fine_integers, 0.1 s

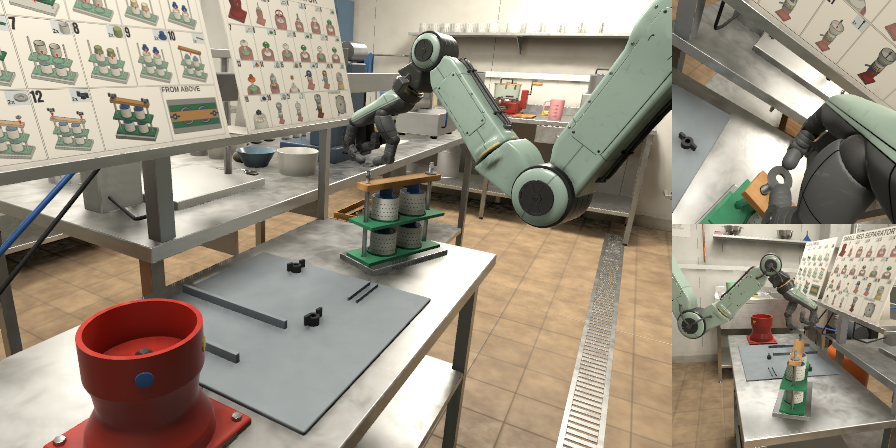R 549 -317 233, -1 1 -100, 89 -45 -1, 10, tips 23 35 129, 24 74 131, 8 53 78, -14 51 70. Base. Camera 424 715 442, 17 -93 -31, -98 -19 4
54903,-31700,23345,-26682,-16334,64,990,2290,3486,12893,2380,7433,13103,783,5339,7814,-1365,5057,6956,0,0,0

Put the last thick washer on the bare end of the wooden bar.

54908,-31737,22934,-26763,-16358,49,0,2277,3721,12694,2471,6901,12866,784,5347,7815,-1361,5004,6952,2,2,-1
